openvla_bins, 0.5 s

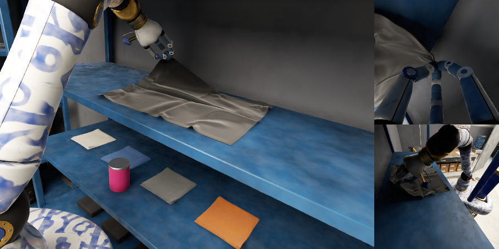R -69 -248 804, 51 44 74, 49 -85 17, 0, tips 0 -5 147, 7 6 147, -5 3 147. Camera 1424, 10 -92 -39

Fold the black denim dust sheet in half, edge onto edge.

115 153 48 172 130 170 95 128 128 128 128 128 128 128 128 128
